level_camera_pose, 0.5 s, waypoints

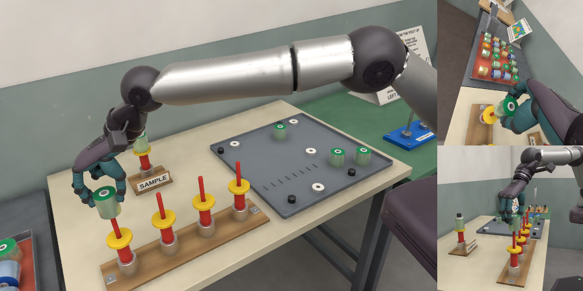R -248 401 472, 0 100 -2, -100 0 -2, 36, tips 15 20 124, 24 71 126, 6 71 125, -10 43 56, -22 42 51. Base. Camera 628, -4 53 84, 100 7 0
R438600368500600498400500498036t500500500i500500500m500500500r500500500l500500500 B500500500

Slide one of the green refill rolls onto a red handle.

R438601368500600498400500498021t502526493i498485497m501488496
